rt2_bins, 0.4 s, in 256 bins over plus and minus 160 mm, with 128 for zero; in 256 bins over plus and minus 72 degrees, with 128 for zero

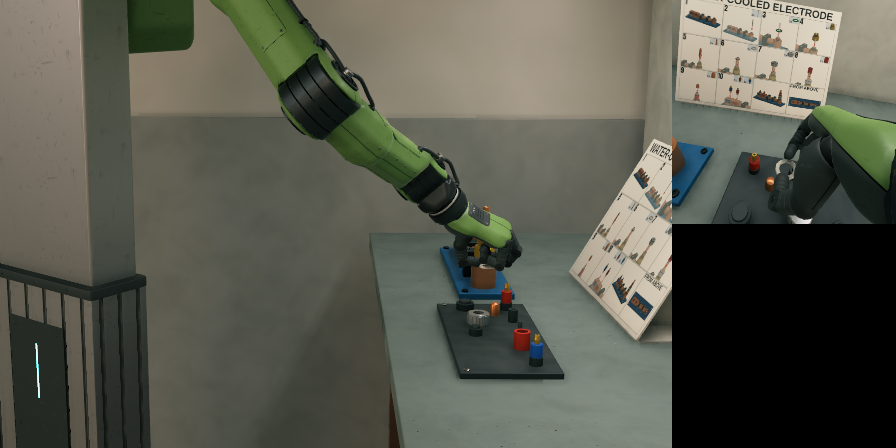R 371 -482 93, 38 17 -91, 46 -88 3, 11, tips 17 27 106, 18 63 108, 6 44 67, -10 42 59. Base. Camera -1199 -1367 560, 78 59 -22, 61 -79 1

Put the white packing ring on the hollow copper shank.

0 184 164 159 129 127 117 231 128 128 128 128 128 128 128 128 128 128 128 128 128 128 128
